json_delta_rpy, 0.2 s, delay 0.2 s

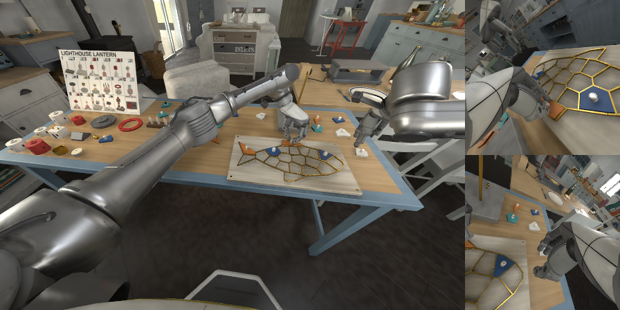R 586 -359 108, 0 0 -100, 85 -53 0, 35, tips 14 25 134, 26 76 135, 7 77 135, -11 44 71. L 660 -176 27, -3 -9 -100, 47 88 -9, 6, tips 16 -37 134, 26 -61 136, 6 -59 135, -11 -47 60. Base. Head 7 45. Camera 136 8 441, 69 9 -71, 13 -99 0

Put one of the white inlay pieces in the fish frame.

{"left": {"position": {"x": -0.1, "y": 16.0, "z": 16.1}, "rotation": {"roll": 0.0, "pitch": 0.2, "yaw": 3.8}, "grip": 0.34, "thumb": {"thumb_x": -0.3, "thumb_y": 2.0, "thumb_z": 0.0}, "index": {"index_x": 0.8, "index_y": -1.0, "index_z": -0.2}, "middle": {"middle_x": 0.0, "middle_y": -2.2, "middle_z": 0.0}, "ring": {"ring_x": 0.1, "ring_y": 1.0, "ring_z": 2.7}}}
